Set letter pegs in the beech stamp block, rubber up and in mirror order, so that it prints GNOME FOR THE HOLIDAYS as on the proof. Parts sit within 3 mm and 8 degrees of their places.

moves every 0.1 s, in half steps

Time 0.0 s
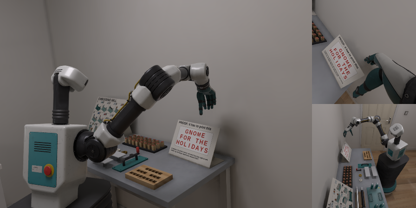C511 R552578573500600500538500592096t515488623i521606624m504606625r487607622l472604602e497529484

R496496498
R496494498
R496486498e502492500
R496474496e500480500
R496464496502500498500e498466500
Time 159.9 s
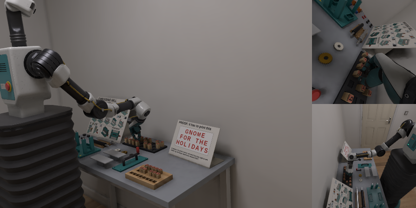C511 R460635659512598512429500570010t515529625i515564626m506543575r490541566l479539560e418568586

R494520502
R496520500
R496514500
R498506500t500506500i501494500
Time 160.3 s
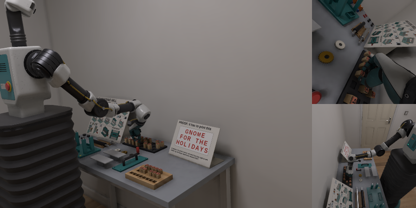C511 R459639659512598512429500570010t515529625i515564626m506543575r490541566l479539560e419566587

hold
R498498500t500506500i501494500
Rt500504498i500495498m500500499
Rt501511496i501489496m500500497r500500498l500500498
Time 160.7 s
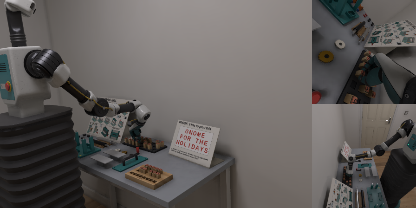C511 R459639659512598512429500570006t515532625i516561626m506543575r490541566l479539560e419566587

Rt502517494i503484494r500500497l501500497
R498494500t502518494i503484494m500500497
R498486500t502518494i503483494m500500497r500500497l501501497
R498472500m500500497r500500497
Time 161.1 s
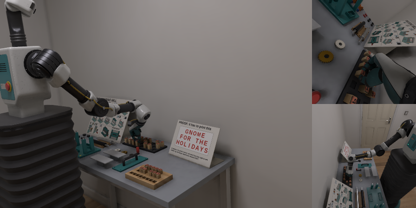C511 R460639659512598512429500570004t515533624i516560626m506544571r490541563l479539556e419566587

R496456500m500500497l500500498
R496444496m500500497r500500497l500500498
R499450484500506500500
R501458468500516500500m500500497r500501497l500501498
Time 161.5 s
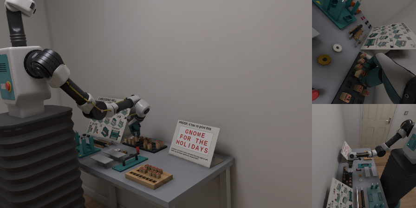C511 R459631659513598512429500570004t515533624i517560626m506544567r490540559l479540554e417569584

R504470440500528502500
R507472418500540502500m500500497l500501498
R509474396500550500500m500501498r499501498
R508476380500560500500
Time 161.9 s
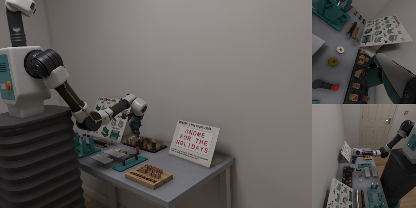C511 R461625644515598509449500586004t515533624i517560626m506544564r490542557l479541551e410580568

R510480368498564500500
R510486364498566500500
R512490366498566498500
R510494366500566498500
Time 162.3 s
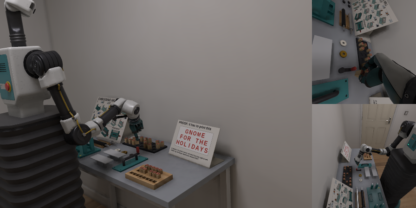C511 R464622618517598502490500599005t515533624i517560626m506545563r490542556l478541551e403587541

R508496366500564500500
R508500364498564500500
R508506366498560500500
R508510368500558500500
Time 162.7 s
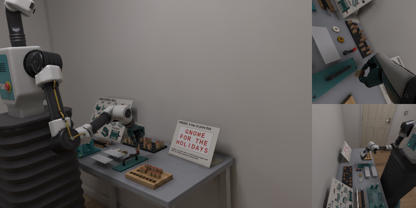C511 R466622591516598494532500595005t515533624i517560626m506545563r490542556l478541551e400583511

R508514370500556500500t503517495m500500499r500501500l500501500
R508518374500556500500
R505522392500548498500
R504522422500534498500
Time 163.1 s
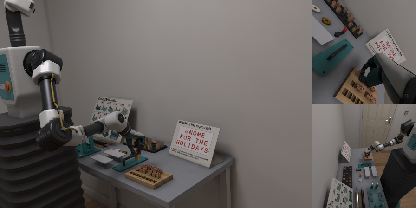C511 R467626566513599489563500577005t516533624i517560626m506545562r490543556l478542551e401568487

R501528456500520500500
R501536482
R500534498
hold
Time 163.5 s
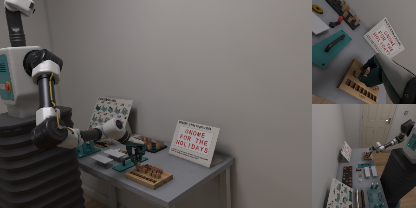C511 R467632560512599489570500571005t516533624i517560626m506545562r490543556l478542551e398567485

hold
hold
hold
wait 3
R502500506
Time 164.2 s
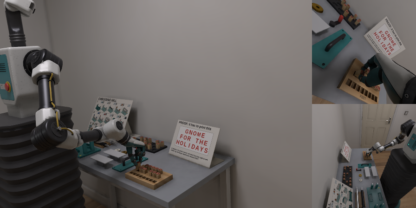C511 R467633560512599488570500571005t516533624i517560626m506545562r490543556l478542551e398567486

hold
hold
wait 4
R498504502t504517494
R498510502
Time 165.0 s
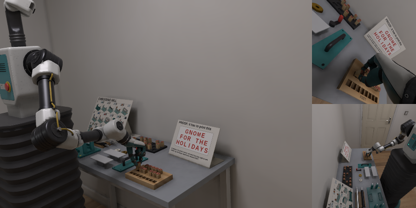C511 R468633561512599488570500571005t516533624i517560626m506545562r490543556l478542551e398568486

R500510502
R504508502
R506506502
R504506502
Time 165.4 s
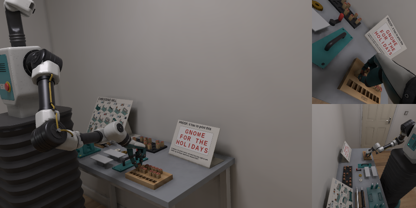C511 R468635560512599489570500571005t518533624i517560626m506545562r490543556l478542551e397569488

R502506502
Rt501517494
hold
hold
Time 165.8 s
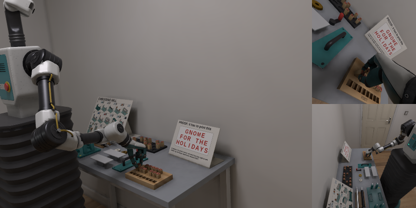C511 R468635560512599489570500571005t517532624i517560626m506545562r490543556l478542551e397569488

hold
hold
R500502500
hold
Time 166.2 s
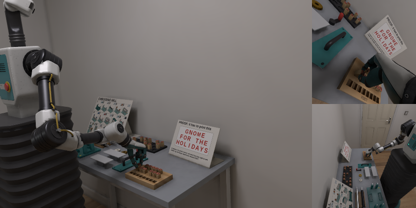C511 R468635560512599489570500571005t517532624i517560626m506545562r490543556l478542551e397569488

hold
hold
R500496502
R500490502
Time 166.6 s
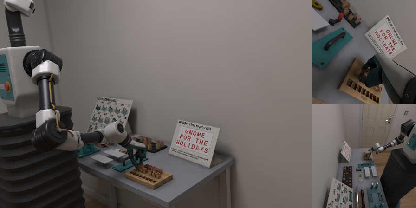C511 R468635560512599489570500571005t517532624i517560626m506545562r490543556l478542551e398569487

R500484502
R498482504
R498486502
hold
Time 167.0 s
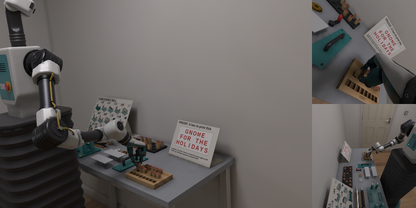C511 R468633560512599488570500571005t517532624i517560626m506545562r490543556l478542551e399567486

hold
hold
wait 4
R496504504
R494508504498502500500
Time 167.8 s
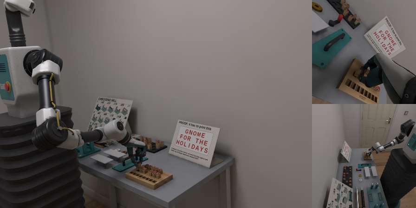C511 R468633560512599488570500571005t517532624i517560626m506545562r490543556l478542551e399568486

R498510504t500518494
R502508502
R504508502
R504506502
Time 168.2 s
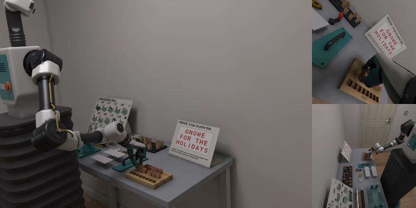C511 R468635560512598488571500571005t516533624i517560626m506545562r490543556l478542551e397569488

R502504502
hold
hold
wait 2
R500506502
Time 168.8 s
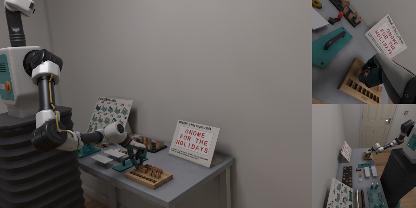C511 R468636560512598488571500571005t516533624i517560626m506545562r490543556l478542551e397570488

R498512502
R498514502
R498510504t501513496i501487495
R498508502t500504499i500496499
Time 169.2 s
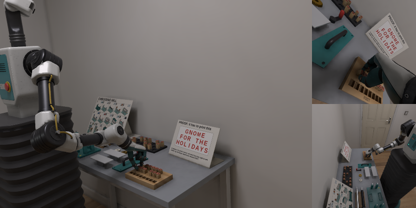C511 R468638560512598488571500571005t516532624i516560625m506545562r490543556l478542551e395571490

Rt500499500i500501500
Rt500497500i500503500
Rt500496500i500505500
Rt500495500i500506500m500499505r500499502l501498502
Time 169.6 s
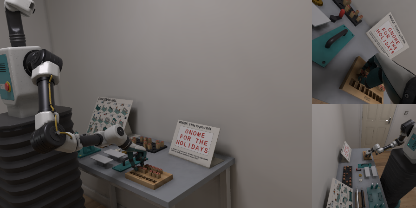C511 R468639560512598488571500571010t516529624i516563626m506545562r490543556l478542551e395572490

Rt499498500i499504500m500499504r500498506l500499503
Rm500498508r500498506l501498505
R500496502m500500506r500500502l500499503
R500488502m500500505r500500502l501498503
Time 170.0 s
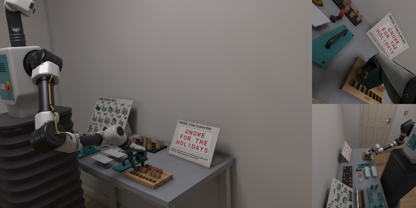C511 R468639560512598488571500571013t515527624i515567626m506543571r490541562l478540556e395572490

R500478502m500501503r500500502l501499503
R500472502m500500502
R500470506500498500500i500499500m500501502r500500503l500500502
R499468524500492500500t500506499i500494499m500500501r500500502
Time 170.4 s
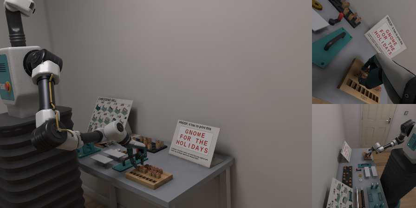C511 R468634560512599488570500571013t515527624i515567626m506543574r490540565l479539559e397569487

R500468548500482500500t500501500i499499500
R501470586500468500500t501506499i501494499m500500499l500501500
R500474616498456500500t500499500i500501500m500500501
R500478636498450500500m500500501
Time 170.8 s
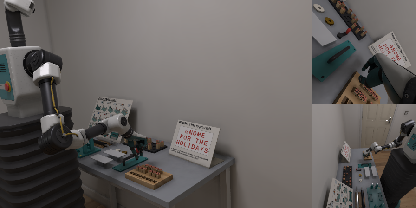C511 R468629577515598490552500585008t515531624i516563625m507543574r490541566l478539559e398576497

R499482644500446502500
R499486644500442502500
R497486644500440500500
R494490642500442500500
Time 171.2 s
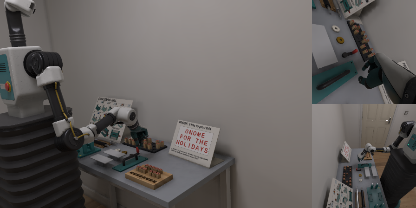C511 R468627605517598496517501599010t515529624i515565625m507543575r490541566l478539559e401586525

R489492644500442498500
R485494644502442496500
R482496641502444496500
R476500639502444494500
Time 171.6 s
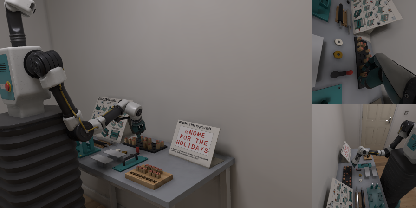C511 R465626634519598503478501598010t515529624i515565625m507543575r490541566l478539559e405586554

R470504637504446492500
R464508637506448488500
R462510633508450488500
R460512627508452488500
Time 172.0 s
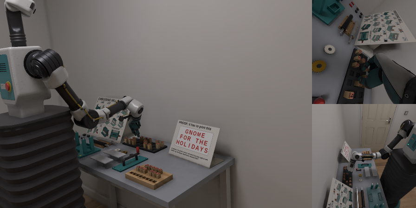C511 R459629661522596514446500584010t515529624i515565625m507543575r490541566l478539559e407577578

R460516615508456488500
R467518593508466490500
R476520565508476492500
R487518532504488496500
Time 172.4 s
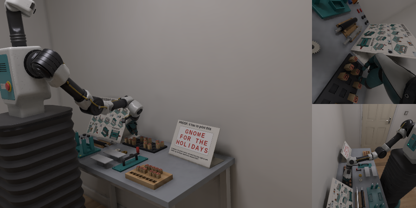C511 R454633678524594524429500571010t515529624i515565625m507543575r490541566l478539559e412564593

R492514510
R496508500
hold
hold
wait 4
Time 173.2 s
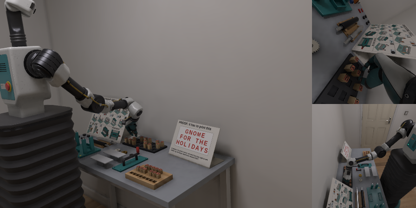C511 R453635678524594524429500570010t515529624i515565625m507543575r490541566l478539559e413562595

R496496496
hold
hold
hold
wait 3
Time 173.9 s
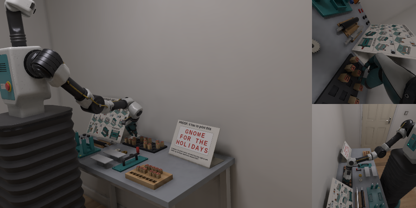C511 R453635678524594524429500570010t515529624i515565625m507543575r490541566l478539559e413563595

R496504502
R496514504
R496520504
R498518502
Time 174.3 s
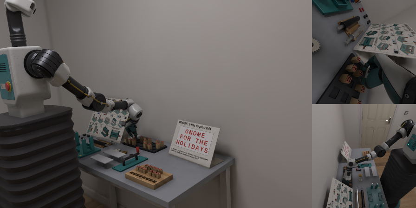C511 R453637679524594524429500570010t515529624i515565625m507543575r490541566l478539559e414560596

R498512498
R498504498t500504500i500496500
R496500498
Ri500496500
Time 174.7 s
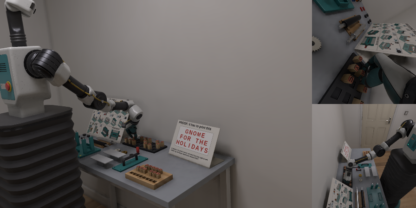C511 R453640679524594524429500570007t515531624i515562625m507543575r490541566l478539559e416558597

Rt500499500i500499500
Rt501506498i501493498m500500498r500500499
Rt502513496i502487495m500500497r500500497l500500497
Rt502516495i503484494m500500497l501500497
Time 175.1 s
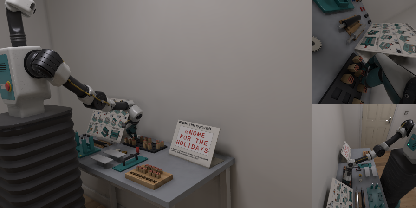C511 R453640679524594524429500570005t515532624i516560625m507543572r490541564l478540557e416558597

R498486500m500500497r500500497
R498472500t501516495i502486495m500500497r500500497l501501498
R496454500m500500497l501501498
R498444496t502516495m500500497r500500497l500500498
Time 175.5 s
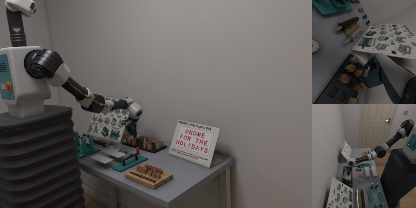C511 R453634679524594524429500570004t515532624i516560625m507544569r490541561l479540555e413562595

R505446482498510500500m500500497l500500498
R517454463496524500500m500500497r500501497l500500498
R532462433492544502500
R549466407488560504500m500500497r500501498l500501498
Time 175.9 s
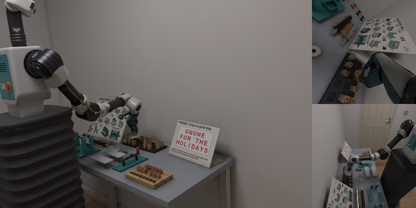C511 R458626669527595516444502583004t515533624i516560625m507544565r490541558l479540552e407570588

R558472390486572506500
R560476384486578506500
R558480380488582506500m500501499r499501499l500501499
R556482378488584506500
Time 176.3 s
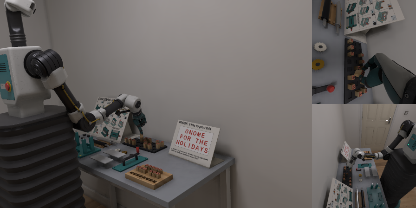C511 R468622649526596496486508599005t515533624i516560625m507544563r490542556l478541551e403580575

R552486376490582506500
R550488374492582504500
R546492369494584504500
R540494371494582502500
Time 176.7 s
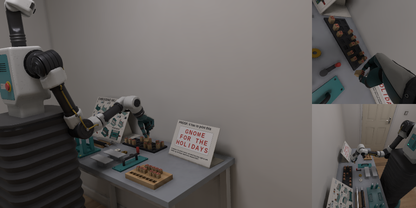C511 R479620620513597478546513588005t515533624i516560625m507545563r490542556l478542551e404585561

R532496369494582500500
R526496369494582498500
R522498367496582496500
R520500369496580496500
